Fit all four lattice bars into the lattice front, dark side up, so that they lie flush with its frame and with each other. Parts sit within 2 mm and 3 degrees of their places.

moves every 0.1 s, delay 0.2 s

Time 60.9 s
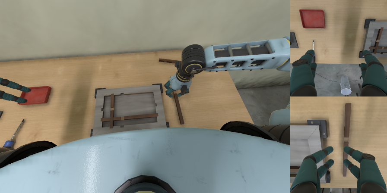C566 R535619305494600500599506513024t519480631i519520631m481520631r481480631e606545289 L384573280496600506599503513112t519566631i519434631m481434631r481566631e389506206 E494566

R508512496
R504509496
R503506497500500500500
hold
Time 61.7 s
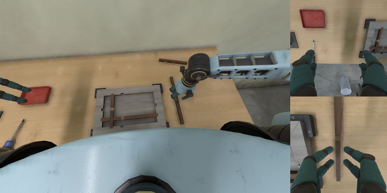C566 R541626304495600499599505513024t519480631i519520631m481520631r481480631e610548284 L384573280496600506599503513112t519566631i519434631m481434631r481566631e389506206 E494566

hold
R500500499
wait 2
R500501499
R500502498
R500505498
R499507498500499500500
R499511498
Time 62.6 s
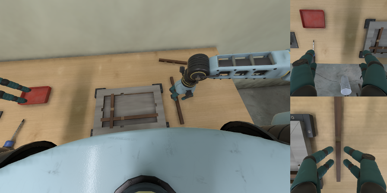C566 R541627304495600499599505513024t519480631i519520631m481520631r481480631e610548285 L384573280496600506599503513112t519566631i519434631m481434631r481566631e389506206 E494566

R499513498
R499514498
R500513498500499500500
R500511499
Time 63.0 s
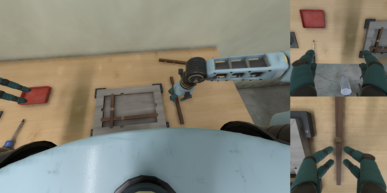C566 R540631303495600499599505514024t519480631i519520631m481520631r481480631e609550286 L384573280496600506599503513112t519566631i519434631m481434631r481566631e389506206 E494566

R500510499
R500507499
R500504499
R500502499500500500500
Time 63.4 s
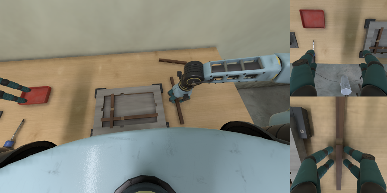C566 R540635303495600499599505515024t519480631i519520631m481520631r481480631e608552287 L384573280496600506599503513112t519566631i519434631m481434631r481566631e389506206 E494566

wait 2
Rt500506500i500495500m500496500r500504500
hold
Ri500495500m500496500r500504500
Rt500506500i500495500m500496500r500504500
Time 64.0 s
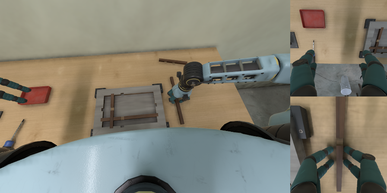C566 R540635303495600499599505515020t519482631i519518631m481518631r481481631e608552287 L384573280496600506599503513112t519566631i519434631m481434631r481566631e389506206 E494566

Rt500506500i500494500m500496500r500504500
Rt500501499i500499499m500496500r500504500
Rt500504498i500494498m500496499r500504499
Rt500510496i500486494m500488495r500512495
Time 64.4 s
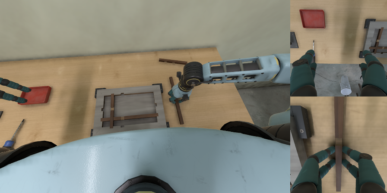C566 R540635303495600499599505515013t519486632i519515632m481514631r481485631e608552287 L384573280496600506599503513112t519566631i519434631m481434631r481566631e389506206 E494566

Rt500515493i500478490m500481490r500520490
Rt500516493i500476488m500479489r500522489
R500499499
R500498499i500477489
R500495499
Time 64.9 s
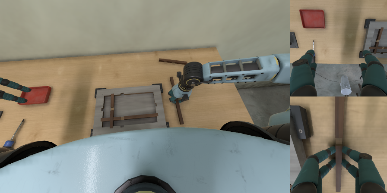C566 R540635303495600499599505515010t519488631i519514631m481513630r481487630e608552287 L384573280496600506599503513112t519566631i519434631m481434631r481566631e389506206 E494566

R500493499
R500490500500499500500
R500488500500498500500
R500485500500497500500e501491500
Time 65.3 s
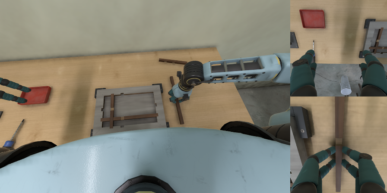C566 R540633303495600499599505515010t519488631i519514631m481513630r481487630e608551287 L384573280496600506599503513112t519566631i519434631m481434631r481566631e389506206 E494566

R499483500500495500500
R499480501500493500500
R498478501500490500500
R496476500500488499500
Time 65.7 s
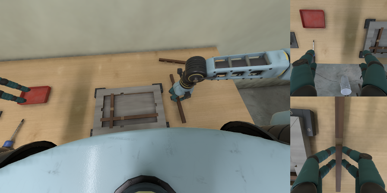C566 R545625307495600499598505519010t519488631i519514631m481513630r481487630e613546289 L390571284496600506599503512112t519566631i519434631m481434631r481566631e394504210 E494566

R492475498500486499500
R486475497499485499500
R479478496499483500500
R472483494499482500500
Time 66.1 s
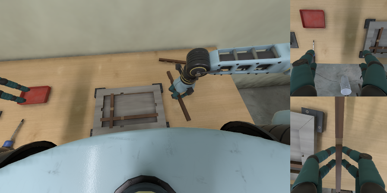C566 R543618307496600498595504532010t519488631i519514631m481513630r481487630e613544289 L390570284496600506599503512112t519566631i519434631m481434631r481566631e394504210 E494566

R468488493500481500500
R464492492500480500500
R463496492500479500500
R463498491500478501500
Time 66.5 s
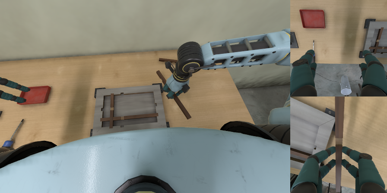C566 R534612306497600497586504551010t519488631i519514631m481513630r481487630e607541296 L390570284496600506599503512112t519566631i519434631m481434631r481566631e394504210 E494566

R463500490500478501500e463497523
R463501489500477501500
R463503489500477500500
R463503488499477500500
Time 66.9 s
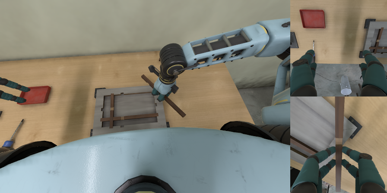C566 R520612303498600496568504574010t519488631i519514631m481513630r481487630e592539307 L390570284496600506599503512112t519566631i519434631m481434631r481566631e394504210 E494566

R464503488500477501500
R465503488500477501500
R467504488500478501500
R468505489500478501500
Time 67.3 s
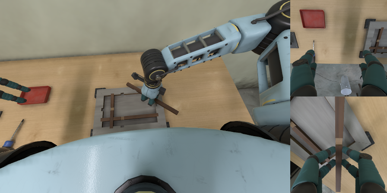C566 R509613300500600495548504587010t519488631i519514631m481513630r481487630e581540311 L390571284496600506599503512112t519566631i519434631m481434631r481566631e394504210 E494566

R470507491500479501500
R472508491500480501500
R475509492500481500500
R478509494500482500500
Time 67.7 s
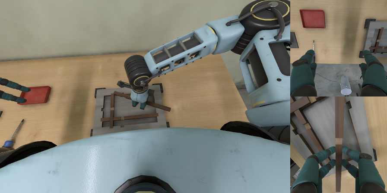C566 R499615298501600495525505597010t519488631i519514631m481513630r481487630e569542314 L390571284496600506599503512112t519566631i519434631m481434631r481566631e394504210 E494566

R481509495500483501500
R484509495500485501500
R487509495500487501500
R489509496500489501500
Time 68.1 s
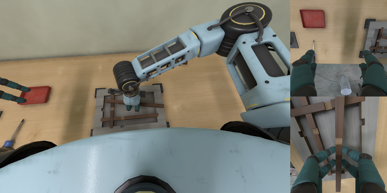C566 R491619296502600495504505600010t519488631i519514631m481513630r481487630e560544315 L390571284496600506599503512112t519566631i519434631m481434631r481566631e394504210 E494566

R492508497500491500500
R495507498500493500500
R497505499500495500500
R498504499t500514495m500479490
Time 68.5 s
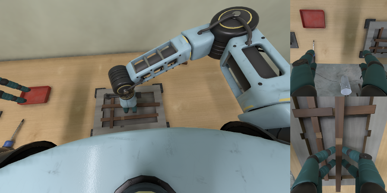C566 R487622296503600495491505599010t519488631i519514631m481513630r481487630e555546315 L390571284496600506599503512112t519566631i519434631m481434631r481566631e394504210 E494566

hold
hold
hold
hold
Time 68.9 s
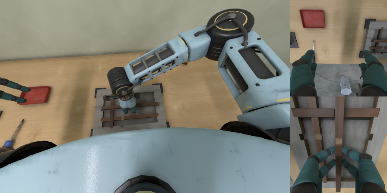C566 R486623296503600495488505599010t519488631i519514631m481513630r481487630e553547315 L390571284496600506599503512112t519566631i519434631m481434631r481566631e394504210 E494566

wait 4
R500500499500499501500
hold
R499501498
R498501498500499501500
hold
R499500499
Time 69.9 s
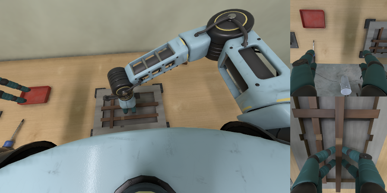C566 R486623295502600495487505599010t519488631i519514631m481513630r481487630e554547315 L390571284496600506599503512112t519566631i519434631m481434631r481566631e394504210 E494566

hold
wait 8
R501501500
hold
R501502500
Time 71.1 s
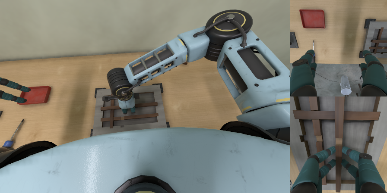C566 R485624295502600495486505599010t519488631i519514631m481513630r481487630e553548315 L390571284496600506599503512112t519566631i519434631m481434631r481566631e394504210 E494566

hold
R500501499
hold
hold
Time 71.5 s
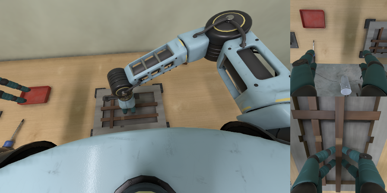C566 R485625296502600495486505599010t519488631i519514631m481513630r481487630e553548315 L390571284496600506599503512112t519566631i519434631m481434631r481566631e394504210 E494566

hold
R501500499
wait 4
R501500499
hold
R500501499
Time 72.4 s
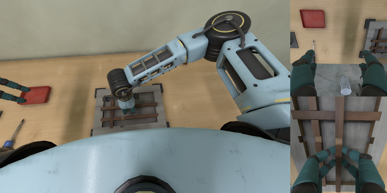C566 R485625295502600495486505599010t519488631i519514631m481513630r481487630e553548315 L390571284496600506599503512112t519566631i519434631m481434631r481566631e394504210 E494566

R500501498
R500501498
R500501498
R500501499
R500502499
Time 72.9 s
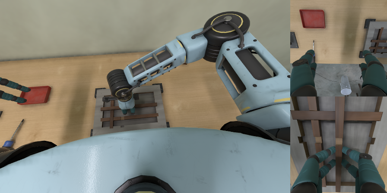C566 R484625295502600495486505599010t519488631i519514631m481513630r481487630e552549315 L390571284496600506599503512112t519566631i519434631m481434631r481566631e394504210 E494566

hold
R500502499
hold
hold
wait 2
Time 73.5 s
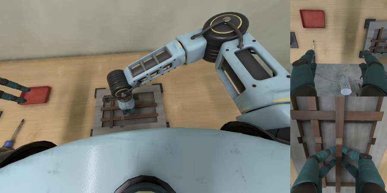C566 R484626295502600495486505599010t519488631i519514631m481513630r481487630e552549315 L390571284496600506599503512112t519566631i519434631m481434631r481566631e394504210 E494566

hold
hold
hold
hold
R499501499
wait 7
R499502499500499501500
hold
hold
hold
hold
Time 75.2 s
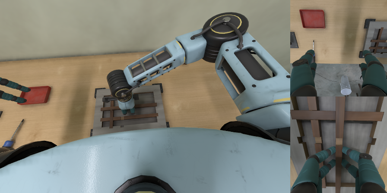C566 R484626295502600495486505599010t519488631i519514631m481513630r481487630e552549315 L390571284496600506599503512112t519566631i519434631m481434631r481566631e394504210 E494566

hold
hold
hold
R499501500
hold
hold
hold
R499501501
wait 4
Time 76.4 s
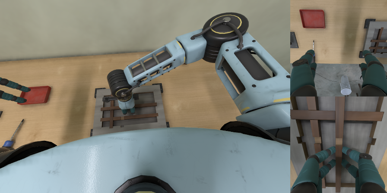C566 R484626296502600495486505599010t519488631i519514631m481513630r481487630e552549315 L390571284496600506599503512112t519566631i519434631m481434631r481566631e394504210 E494566

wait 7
R500500499
R500501499
hold
R500502499500501500500
R500502500
R500503500
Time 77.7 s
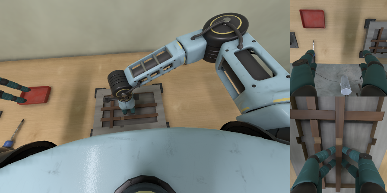C566 R484627295501600495486505599010t519488631i519514631m481513630r481487630e552549315 L390571284496600506599503512112t519566631i519434631m481434631r481566631e394504210 E494566

R500503500
R500503500
R501503501
hold
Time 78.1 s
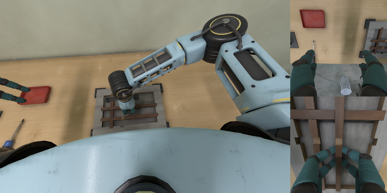C566 R484628296501600495486505599010t519488631i519514631m481513630r481487630e552550315 L390571284496600506599503512112t519566631i519434631m481434631r481566631e394504210 E494566

R500502501
R500501501501500500500
hold
hold
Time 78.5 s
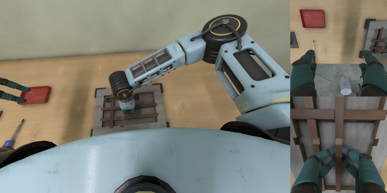C566 R484628296501600495486505599010t519488631i519514631m481513630r481487630e552550315 L390571284496600506599503512112t519566631i519434631m481434631r481566631e394504210 E494566

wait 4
Rt500507497i500488495m500489495r500511495
Rt500501500i500501500m500501500r500501500
Rt500498500i500502500m500502500r500498500
Rt500496500i500504500m500504500r500496500
Rt500493500i500506500m500506500r500494500
Rt500493500i500504500m500504501r500494500
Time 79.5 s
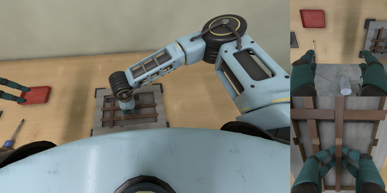C566 R484628296501600495486505599014t519485631i519516631m481515631r481484631e552550315 L390571285496600506599503512112t519566631i519434631m481434631r481566631e394504210 E494566

Rt500494500m500503500r500497500
Rm500501500r500501500
Rr500501500
Rr500501500
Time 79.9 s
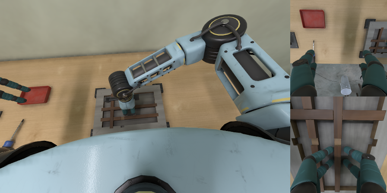C566 R484628296501600495486505599024t519480631i519520631m481519631r481479631e552550314 L390571284496600506599503512112t519566631i519434631m481434631r481566631e394504210 E494566

Rt500502499i500496499m500496499r500503499
Rt500506498i500491497m500491497r500508497
Rt500509498i500486496m500487496r500513496
Rt500500501i500503501m500504501r500498501
Ri500507502r500495502
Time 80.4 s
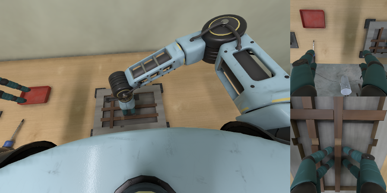C566 R484629296501600495486505599017t519482630i519515630m481514629r481483630e552550314 L390571284496600506599503512112t519566631i519434631m481434631r481566631e394504210 E494566

R501499499t500496502i500508502m500509503r500495502
R501497499t500498501i500504501m500504501r500497501
R502495498t500498500i500501500
R501491499r500500499
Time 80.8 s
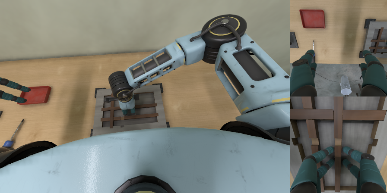C566 R484628296501600495486505599023t519481631i519520631m481520631r481480631e552550315 L390571284496600506599503512112t519566631i519434631m481434631r481566631e394504210 E494566

R501487499r500501500
R501483500t500501500
R502478501t500501500
R504473502
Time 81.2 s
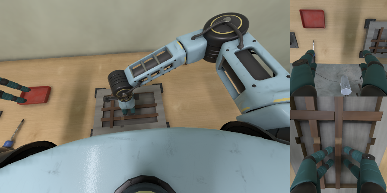C566 R484625296501600496486505599024t519479631i519520631m481520631r481480631e553548315 L390571284496600506599503512112t519566631i519434631m481434631r481566631e394504210 E494566

R507470506
R512470511
R518474518500501500500e523483500
R523479524500502500500
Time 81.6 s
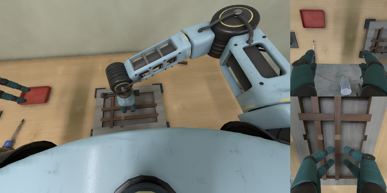C566 R486616297501600496486504599024t519480631i519520631m481521631r481480631e557543315 L390571284496600506599503512112t519566631i519434631m481434631r481566631e394504210 E494566

R528485532500502500500
R532490538499503500500
R536495542500503500500
R538498543500503499500
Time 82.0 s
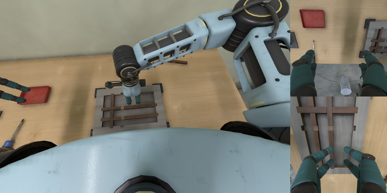C566 R492610304500600495488505599024t519480631i519520631m481521631r481480631e564540315 L390571284496600506599503512112t519566631i519434631m481434631r481566631e394504210 E494566

R540500544500503499500
R541502546500504499500
R541503548500504500500
R541503550501504500500
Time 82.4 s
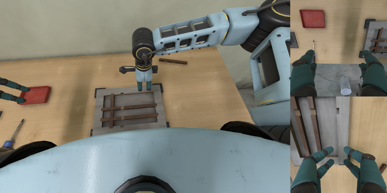C566 R506609321500600495492505600024t519480631i519520631m481521631r481480631e580540312 L390571284496600506599503512112t519566631i519434631m481434631r481566631e394504210 E494566

R542503549501505500500
R542503548501505499500e518501493
R541505546501505499500 Le499497502
R540507544501504500500
